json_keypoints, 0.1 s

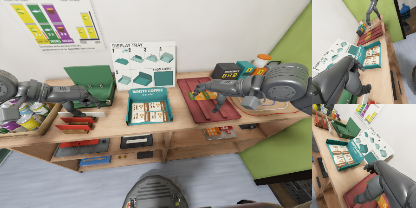R 392 -242 173, 15 10 -98, 81 56 18, 88, tips 15 -5 124, 21 98 125, 4 99 125, -13 98 122, -28 99 105. L 389 229 167, 8 -13 -99, -49 86 -15, 29, tips 15 -16 124, 15 -77 125, 7 -44 74, -10 -41 66, -22 -39 60. Base. Head -5 44. Camera 107 -7 496, 67 -6 -74, -9 -100 1
{"right": {"points": [373.6, -253.9, 290.7, 348.1, -272.6, 162.9, 435.3, -211.9, 182.3], "thumb": [14.9, -4.6, 124.3], "index": [21.2, 98.2, 125.4], "middle": [4.2, 98.5, 125.1], "ring": [-12.8, 98.4, 122.1], "little": [-28.0, 99.0, 105.2]}, "left": {"points": [379.2, 245.2, 285.6, 376.9, 250.2, 163.3, 400.9, 208.5, 170.9], "thumb": [14.6, -16.5, 123.9], "index": [14.8, -76.6, 125.0], "middle": [6.6, -43.7, 74.3], "ring": [-10.0, -40.7, 65.6], "little": [-21.5, -39.2, 59.7]}, "base": [0.0, 0.0, 0.000], "head": [-0.086, 0.767]}

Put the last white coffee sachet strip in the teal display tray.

{"done": true}
